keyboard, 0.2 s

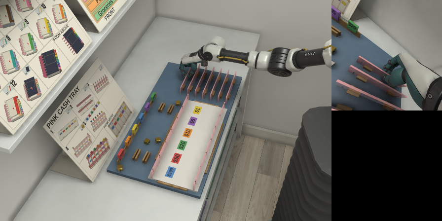R 76 1207 1471, -10 99 4, -93 -10 34, 0, tips 15 40 123, 24 54 125, 6 54 125, -10 41 58, -22 41 52. Base. Camera 1261, -2 70 71, 100 2 0

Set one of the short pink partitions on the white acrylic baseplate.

> a1 w1 ring -1 1 -1 little 0 1 -1
